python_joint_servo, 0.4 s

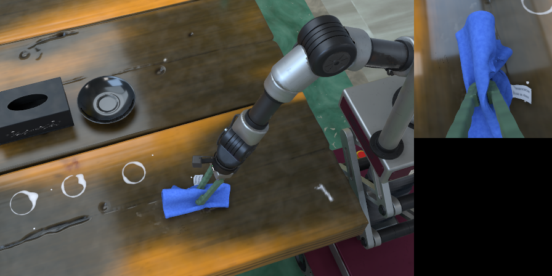R joints -87 56 3 97 -31 5 29, 39 643 783, 0 38 -92, 100 0 0, 5. Torso joints 200. Camera -688 908 2354, 49 -19 -85, -32 -95 2
arm.servo_j([-1.527, 0.985, 0.054, 1.686, -0.536, 0.091, 0.498])
arm.gripper.move(0.005)
torso.move(0.200)

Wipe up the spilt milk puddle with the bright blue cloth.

arm.servo_j([-1.544, 0.984, 0.040, 1.704, -0.531, 0.079, 0.506])
arm.gripper.move(0.007)
